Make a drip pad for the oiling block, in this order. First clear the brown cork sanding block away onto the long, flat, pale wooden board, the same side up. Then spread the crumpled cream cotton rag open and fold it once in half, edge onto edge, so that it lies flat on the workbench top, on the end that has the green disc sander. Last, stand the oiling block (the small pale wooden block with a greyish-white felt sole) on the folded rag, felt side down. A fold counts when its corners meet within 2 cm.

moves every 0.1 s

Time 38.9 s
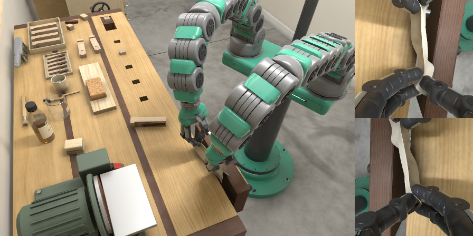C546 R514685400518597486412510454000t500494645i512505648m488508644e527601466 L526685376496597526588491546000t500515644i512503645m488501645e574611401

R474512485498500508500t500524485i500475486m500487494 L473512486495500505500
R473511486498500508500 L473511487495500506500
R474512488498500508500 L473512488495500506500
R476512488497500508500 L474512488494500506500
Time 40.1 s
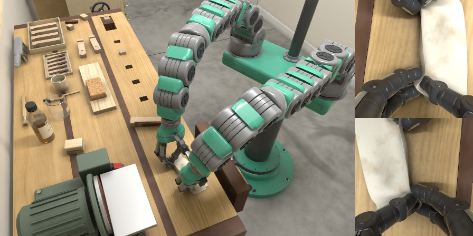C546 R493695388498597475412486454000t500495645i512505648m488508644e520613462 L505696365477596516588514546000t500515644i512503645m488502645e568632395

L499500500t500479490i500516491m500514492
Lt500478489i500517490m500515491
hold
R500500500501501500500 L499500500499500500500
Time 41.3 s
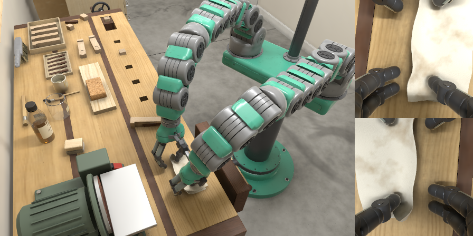C546 R492695388498597475412487455034t500474645i512526647m488526647e520613462 L505695365476596516588514545034t500526645i512475647m488475646e568631395

hold
R500500499 L499499500
R500499499500500501500 L499498500
R499498499 L498497500499500500500
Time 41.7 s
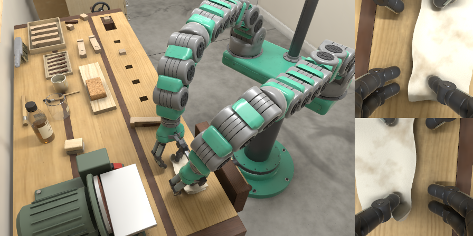C546 R492695388498597474412486455035t500473646i512525647m488526647e520613462 L504695364476596515588515545034t500526645i512475647m488475646e568632395

R498493499499500503500 L497493499498500502500
R496488498498500506500t500501500 L496488498497500505500
R497481498497500508500 L497481498496499507500
R498477499497500509500 L499477499495499507500
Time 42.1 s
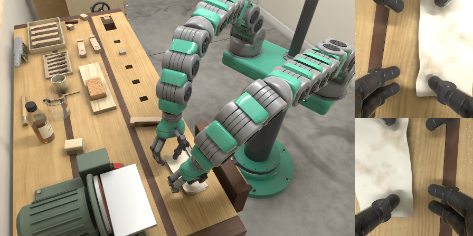C546 R491689387491595470413477455034t500474646i512525647m488526647e524609463 L503689364469594512586523545034t500526645i512475647m488475646e571623397

R500479500498500507500 L500477501496500506500
R501483500499500505500 L502483501497500505500
R501491500500500503500 L501490500
L501496500
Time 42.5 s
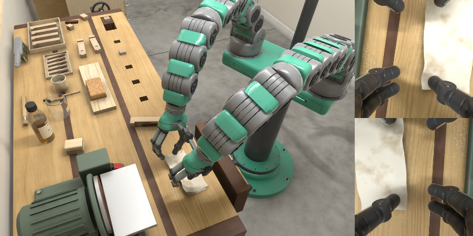C546 R491683388485594468415471456034t500474646i512525647m488526647e529603465 L503683364463592509585530544034t500526645i512475647m488475646e575612400

hold
hold
R497504500 L498503499
R494508499 L495507497
R490514499 L493513495
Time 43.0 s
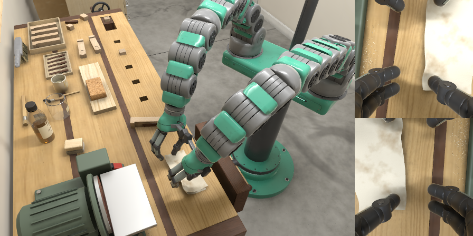C546 R490684388485594469415471456034t500474646i512525647m488526647e528604465 L502684363463593509585530544034t500526645i512475647m488475646e574614399

R489517499 L492517494
R491519500 L493519495
R495518500 L496518497
R498515500 L499516499
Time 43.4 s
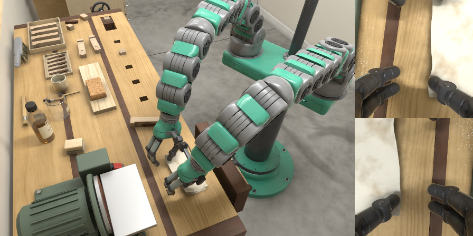C546 R486692387485594469415472455034t500474646i512525647m488526647e524609463 L499691361463593509585529544034t500526645i512475647m488475646e572621397

R499511500 L500512500
R500503500 L500503500
R500494500 L500494499
R500486500 L500485499
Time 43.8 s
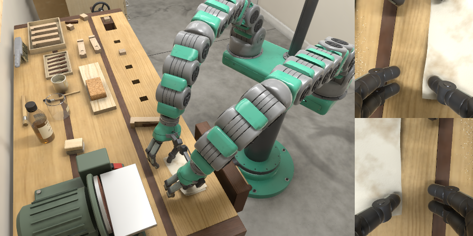C546 R486694387485594469415471455034t500474646i512525647m488526647e524610463 L499693361463593508585530544034t500526645i512475647m488475646e572622397

R500480500 L500480500
R500481500 L500481501
R500486500 L500487500
R500493500 L500493500
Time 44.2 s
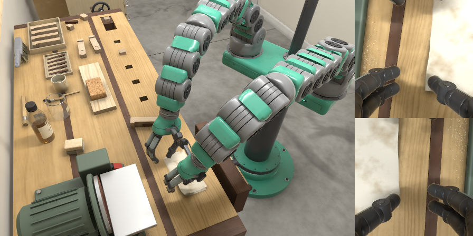C546 R486687387485594469415471456034t500474646i512525647m488526647e525607464 L499686361463593508585530544034t500526645i512475647m488475646e572619397

R500497500
hold
hold
R496497503501498502500t500497500i500502500m500502500 L504496501
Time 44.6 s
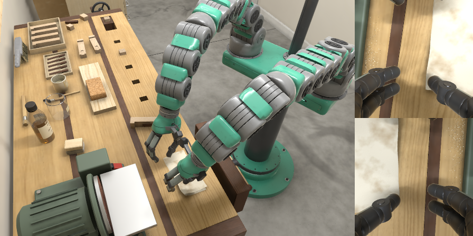C546 R486686387485594469415471456034t500474646i512525647m488526647e525606464 L499686361463593508585530544034t500526645i512475647m488475646e572619398

R491492508502494506500t500492500i500508500m500507500 L510492502
R483486515505489510500t500487500i500513500m500513500 L519485505
R477481521508485514500t500486500i500515500m500514500 L526479507
R472477526510481517500m500511500 L533474509
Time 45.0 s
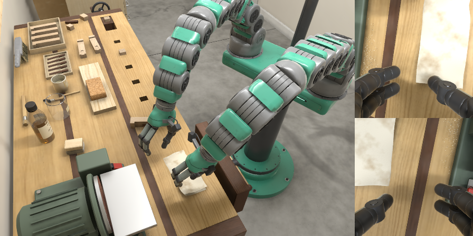C546 R480681393476593472427464442056t500463646i512536647m488536647e525602467 L507680363463592508585530544034t500526645i512475647m488475646e578608401

R469476529511479518500 L536471509
R465479526512478519500 L539473512500500498500
R461485522513479519500 L541476514500499497500
R458497515514480519500e490513504 L544476516500498495500
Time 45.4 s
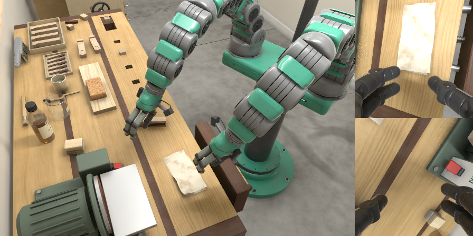C546 R465672404460589477459460418067t500458646i512542647m488542647e526598472 L522670368463593507584530545034t500526645i512475647m488475646e591590408

R455505509516480519500 L547479516500497494500
R452511505516481519500 L550482518501497493500
R451512503516481519500 L551482520501496492500
R452515501515481519500 L551483520500496491500
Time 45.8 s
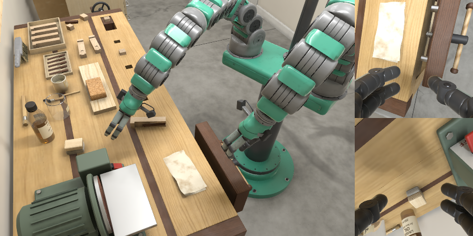C546 R445675407443581484493476403067t500458646i512542647m488542647e517609472 L543661376470595505584524549034t500526645i512475647m488475646e603576418

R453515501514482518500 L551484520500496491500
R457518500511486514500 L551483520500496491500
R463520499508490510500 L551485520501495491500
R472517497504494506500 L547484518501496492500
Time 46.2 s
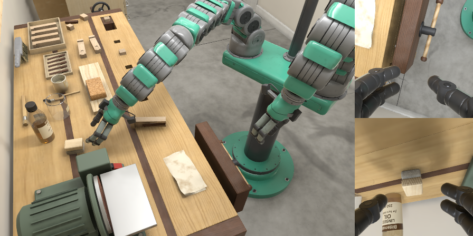C546 R426681407432571484517494402067t500458646i512542647m488542647e508623471 L564655384480598501583516554034t500526645i512475647m488475646e614565430

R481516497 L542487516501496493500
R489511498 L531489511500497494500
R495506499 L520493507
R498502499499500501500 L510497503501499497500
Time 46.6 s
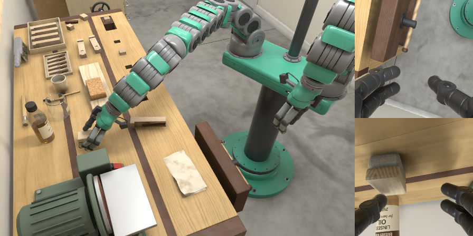C546 R421686406431570483519496402067t500458646i512542647m488542647e504629470 L578651389487599501581511557034t500526645i512475647m488475646e621560438

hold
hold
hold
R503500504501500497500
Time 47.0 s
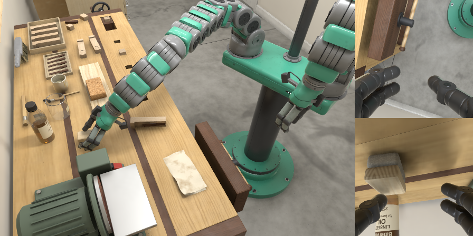C546 R421686406430570483519495402067t500458646i512542647m488542647e504629470 L579651389488599501581509558034t500526645i512475647m488475646e621560438

R506500509503499494500
R509499515504499489500
R511498519505499485500
R510497518505499486500
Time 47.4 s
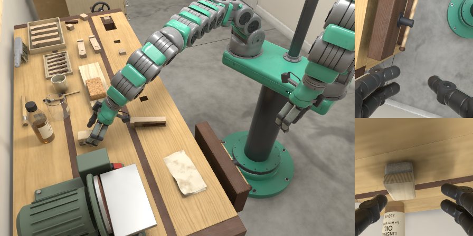C546 R424686412441579486520497402067t500458646i512542647m488542647e502623473 L579651389488599501581509558034t500526645i512475647m488475646e621560438

R507497512503499490500
R505499506
R502499502501500498500
R500499500
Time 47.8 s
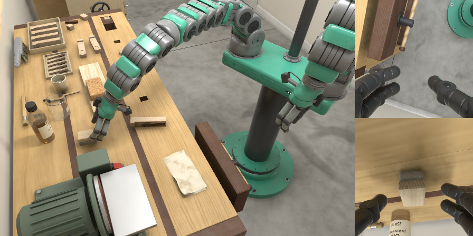C546 R427686415448585488521498402067t500458646i512542647m488542647e500621475 L579651389488599501581509558034t500526645i512475647m488475646e621560438

hold
R500500500
hold
R499501500t500505500i500495500m500495500
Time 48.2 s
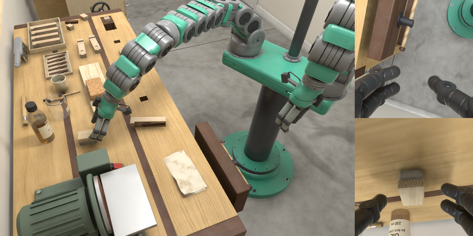C546 R427685415448585488521499402067t500458646i512542647m488542647e500622474 L579651390488599501581509558034t500526645i512475647m488475646e621560438

R498502501
R496504501m500495500
R494507501t500505500i500495500m500495500
R492511500t500505500i500495500m500495500
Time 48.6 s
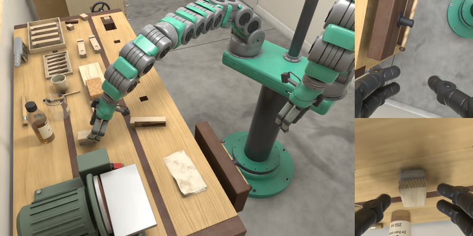C546 R425687415448585488521499402055t500464646i512536647m488536647e499624474 L579651390488599501581509558034t500526645i512475647m488475646e621560438

R491515499t500505500i500495500m500495500
R491515497t500506500i500495500m500495500
R491513497t500506500i500494500m500495500
R493510498t500506500i500494500m500495500
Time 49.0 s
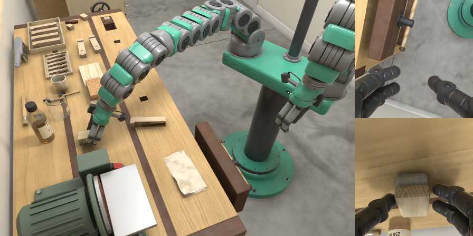C546 R421693414449585488520499402043t500470646i512530647m488530647e495631473 L579651390488599501581509558034t500526645i512475647m488475646e621560438

R496509499t500506500i500494500m500495500
R498504499t500506500i500494500m500494500
Rt500501500i500494500m500494500
Rt500507498i500495499m500496499
Rt500513495i500491497m500492497
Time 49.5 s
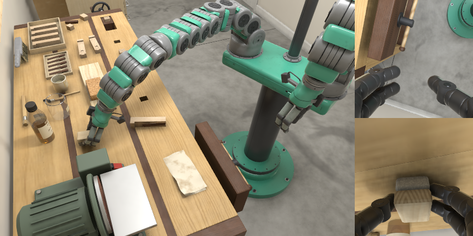C546 R420694414448585488521499402036t500472646i512526647m488526647e494633473 L579651389488599501581509558034t500526645i512475647m488475646e621560438

Rt500520493i500488496m500488496
Rt500518494
R500498500i500486496m500487496
R501494500
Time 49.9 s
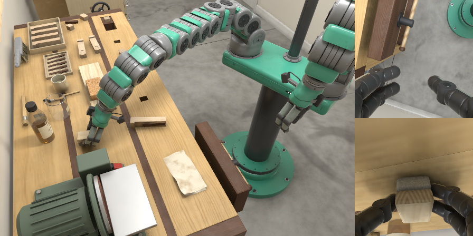C546 R420694414448585488521499402034t500475645i512526647m488527647e494633473 L579651390488599501581509558034t500526645i512475647m488475646e621560438

R502489501
R502483501
R502482501
R502485500
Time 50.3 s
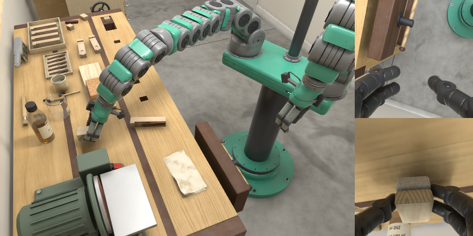C546 R421688414448585488521499402034t500475645i512526647m488526646e495629473 L579651389488599501581509558034t500526645i512475647m488475646e621560438

R501491500
R501496500
Re499503501
hold
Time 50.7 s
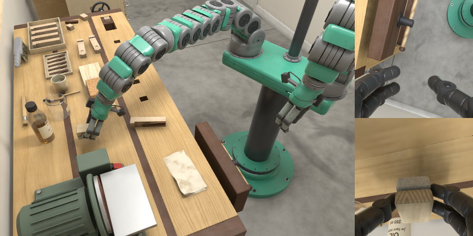C546 R421686414448585488521499402034t500475645i512526647m488526646e496628473 L579651390488599501581509558034t500526645i512475647m488475646e621560438

hold
hold
R507497499500495500500
R515494500500490500500
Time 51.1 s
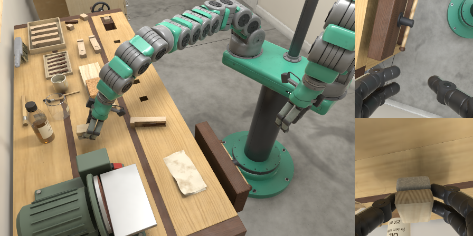C546 R422686414449585487523499403034t500475645i512526647m488526646e496627474 L579651390488599501581509558034t500526645i512475647m488475646e620560438

R521490502500486500500
R525489503500483499500
R527488502500482499500
R532489500500478499500
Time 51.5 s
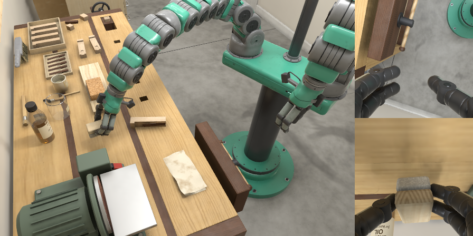C546 R432682415453585475544499410034t500475645i512526647m488526646e503613482 L579651389488599501581509558034t500526645i512475647m488475646e621560438

R538488499500474499500
R543487497500470499500
R546490491500467499500
R549495486500465499500
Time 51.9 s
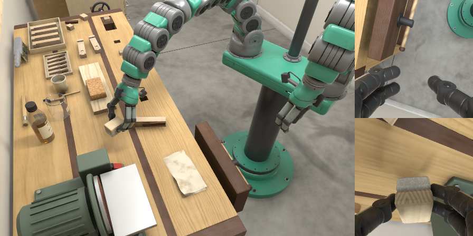C546 R449677413466585459577499436034t500475645i512526647m488526646e514602488 L579651389488599501581509558034t500526645i512475647m488475646e621560438

R550496481500464499500
R549498480501463499500
R550498478500463499500
R550501475500465498500
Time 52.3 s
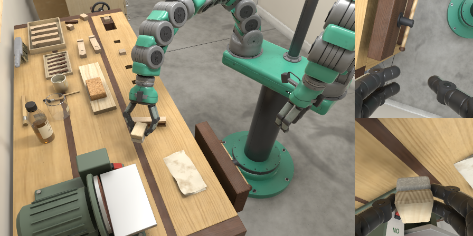C546 R470676405490585448598500481034t500475645i512526647m488526646e516602489 L579651390488599501581509558034t500526645i512475647m488475646e620560438

R549503471500468498500
R547507468500471498500
R544509467499474499500
R540511466499477499500
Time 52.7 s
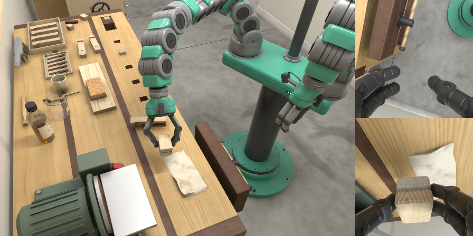C546 R490679393512585449598500522034t500475645i512526647m488526646e509611485 L579651390488599501581509558034t500526645i512475647m488475646e621560438

R537514469499480498500
R530518473499484498500
R521523482500489499500
R512524489500493500500
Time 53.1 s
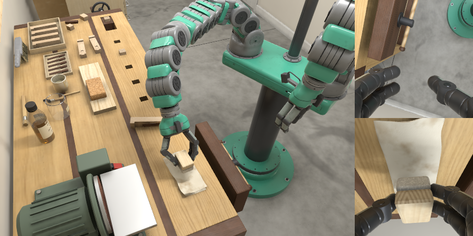C546 R503685382524585453590498544034t500475645i512526647m488526646e505625475 L579651390488599501581509558034t500526645i512475647m488475646e620560438

R505523496e499515495
R501517499
R500510500
R500506500
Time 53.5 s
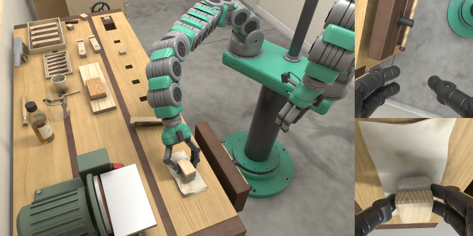C546 R504693381526585454589498546034t500475645i512526647m488526646e505630473 L579651389488599501581509558034t500526645i512475647m488475646e621560438

hold
hold
hold
Rt500510497i500491497m500492498
Rt500502500i500498500m500499500
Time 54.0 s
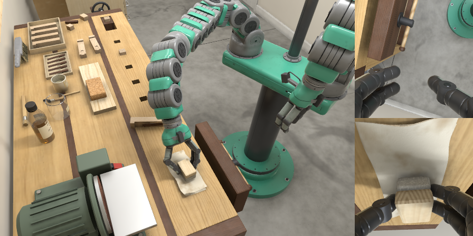C546 R504694381526585454589498546034t500475645i512526647m488527646e505631473 L579651389488599501581509558034t500526645i512475647m488475646e621560438

Rt500499500i500501500m500501500
Rt500499500i500502500m500502500
Rt500498500i500502500m500502500
Rt500498500i500502500m500502500
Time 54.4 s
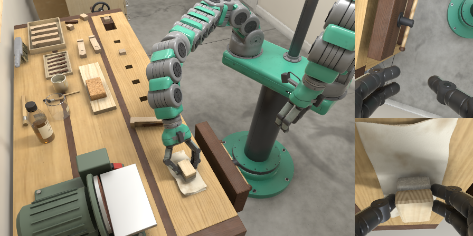C546 R504694381526585454589498546039t500472646i512528647m488529647e505630473 L579651389488599501581509558034t500526645i512475647m488475646e621560438

Rt500492500i500506500m500507500
Rt500488500i500511500m500511500
Ri500509500m500508500
Rm500505500
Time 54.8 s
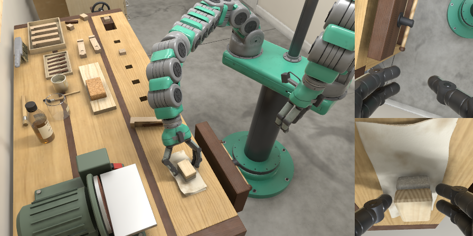C546 R504693381526585454589498546058t500462646i512537647m488537647e505630473 L579651390488599501581509558034t500526645i512475647m488475646e621560438

hold
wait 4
R499499500
R499495501
R499487503
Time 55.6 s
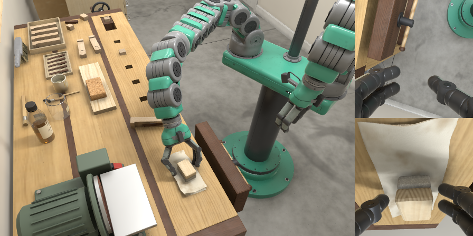C546 R504693381526585454589498546062t500460646i512538647m488539647e505630473 L579651389488599501581509558034t500526645i512475647m488475646e621560438

R497479506
R495472510502500501500
R491469517504500502500e501473506
R488469524507500504500e503468507
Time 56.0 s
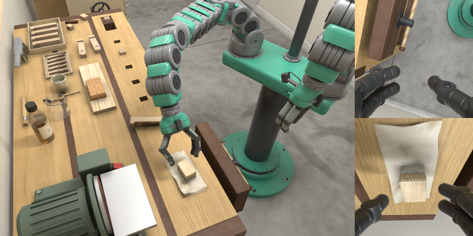C546 R502682385524586456589499546062t500460646i512539647m488539647e505622476 L579651389488599501581509558034t500526645i512475647m488475646e621560438

R484472531510500505500e503467506
R483474536513499506500e504468505
R481476538513499507500
R483478536513499507500
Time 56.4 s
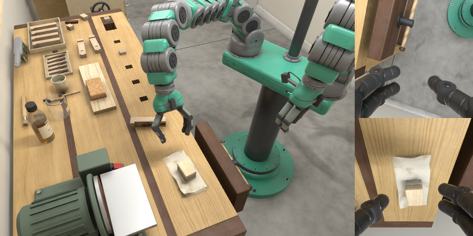C546 R495671399516594469589500546062t500460646i512539647m488539647e507609480 L579651390488599501581509558034t500526645i512475647m488475646e621560438

R484480531512500506500e508474499
R489486523509500504500e510477496
R495492514506500503500e507487497
R498496506e502497497
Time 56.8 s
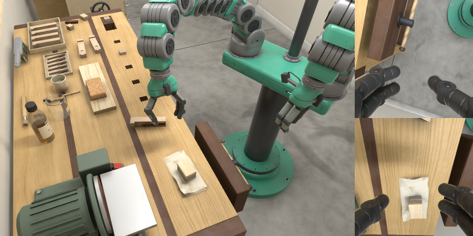C546 R490665410510597480589500546062t500460646i512539647m488539647e510600480 L579651390488599501581509558034t500526645i512475647m488475646e620560438

R499499502e500501498
R499500501501500500500e499501498 L500500500
R500500500
hold
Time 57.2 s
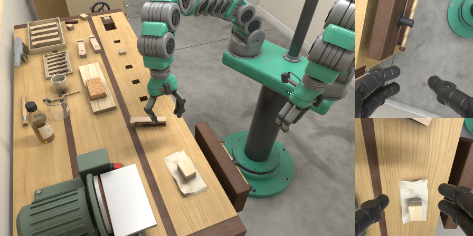C546 R490665410510598482589500546062t500460646i512539647m488539647e510600480 L579651390488599501581509558034t500526645i512475647m488475646e621560438

hold
hold
hold
hold
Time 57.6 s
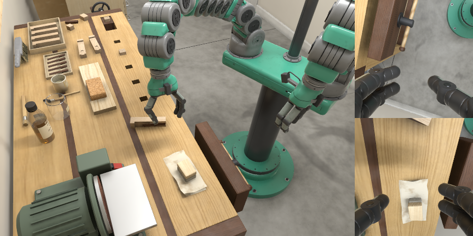C546 R490665410510598482589500546062t500460646i512539647m488539647e510600480 L579651390488599501581509558034t500526645i512475647m488475646e621560438

hold
hold
hold
hold
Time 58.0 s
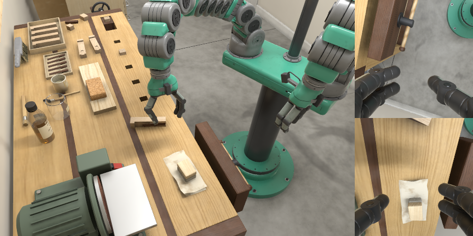C546 R490665410510598482589500546062t500460646i512539647m488539647e510600480 L579651390488599501581509558034t500526645i512475647m488475646e621560438

done
